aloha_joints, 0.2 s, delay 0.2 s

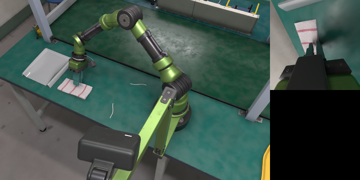R joints 19 47 19 88 -2 58 -32, 478 42 771, -1 42 -91, 3 -91 -42, 14. Camera -121 571 1716, 28 -52 -81, -89 -45 -1
[0.332, 0.822, 0.334, 1.543, -0.027, 1.020, -0.560, 0.15]

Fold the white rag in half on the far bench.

[0.340, 0.791, 0.319, 1.533, -0.058, 1.072, -0.570, 0.29]
